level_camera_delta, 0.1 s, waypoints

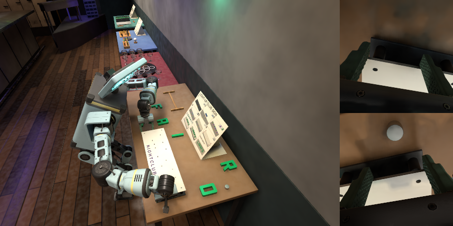R -46 958 488, -7 97 21, -96 -1 -26, 74. L -189 961 1011, 5 98 -21, 97 1 26, 75. Base. Camera 1018, -1 62 78, 100 2 0

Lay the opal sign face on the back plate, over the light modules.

R499500512505497501499 L503499490495500498500 B500500500
